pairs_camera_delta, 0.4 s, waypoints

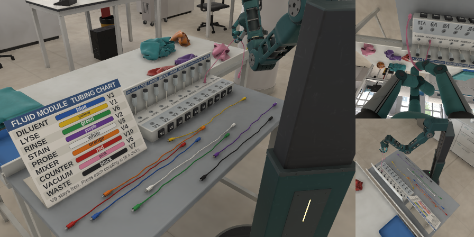R 284 -385 1416, -33 50 80, -89 11 -44, 11, tips 0 29 105, 8 5 150, -3 2 147. Base. Camera 1625, 0 -84 -54

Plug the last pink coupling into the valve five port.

position x=+0 y=-1 z=+5 rotation rx=-0.2 ry=+0.0 rz=+0.0 grip=-11 thumb thumb_x=+0 thumb_y=+1 thumb_z=+1 index index_x=-10 index_y=-6 index_z=-6 middle middle_x=+5 middle_y=-2 middle_z=-2 | base forward=-48 left=+0 turn_left=+0.0
